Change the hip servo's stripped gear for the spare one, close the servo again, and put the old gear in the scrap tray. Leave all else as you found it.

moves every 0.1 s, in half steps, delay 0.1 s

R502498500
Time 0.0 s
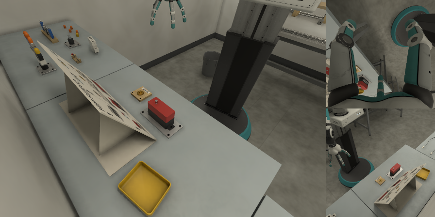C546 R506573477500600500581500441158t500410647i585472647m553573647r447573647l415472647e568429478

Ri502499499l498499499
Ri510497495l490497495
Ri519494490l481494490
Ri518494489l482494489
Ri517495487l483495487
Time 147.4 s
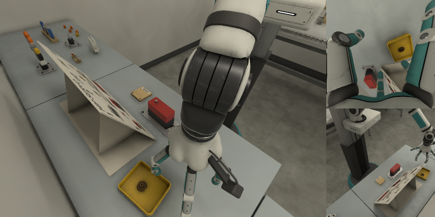C546 R517592291500600500410500544126t500429647i613464629m542557647r458557647l388464629e551464362

R525486513t500488500m506509500r493509500
R525486513t500488500m506509500r493509500
R526486515m506508500r494508500
R524486516t500495500m504505500
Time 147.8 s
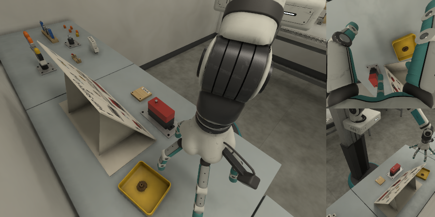C546 R523590294500600500410500544156t500413647i613464629m550569647r450569647l388464629e554459363

R522486516
R521488514
R521488514
R519490512
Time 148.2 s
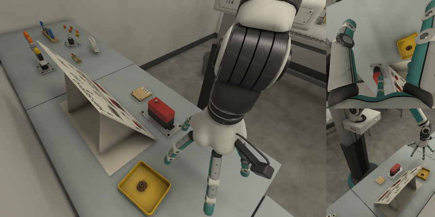C546 R528587296500600500410500544158t500410647i613464629m553573647r447573647l388464629e557455365

R514492509
R509494506
R507494507
R505496505
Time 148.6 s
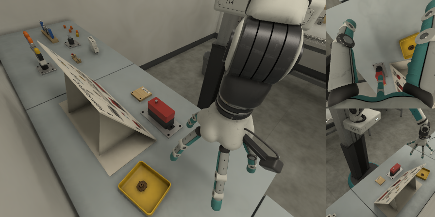C546 R531586298500600500410500544158t500410647i613464629m553573647r447573647l388464629e558452366

R503496504
hold
hold
hold
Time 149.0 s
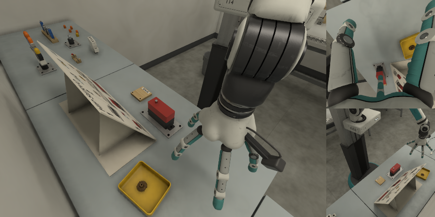C546 R532586298500600500410500544158t500410647i613464629m553573647r447573647l388464629e559452366

hold
hold
hold
hold
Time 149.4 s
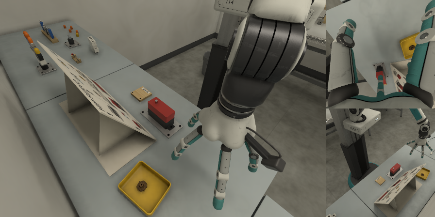C546 R532586298500600500410500544158t500410647i613464629m553573647r447573647l388464629e559452366

done
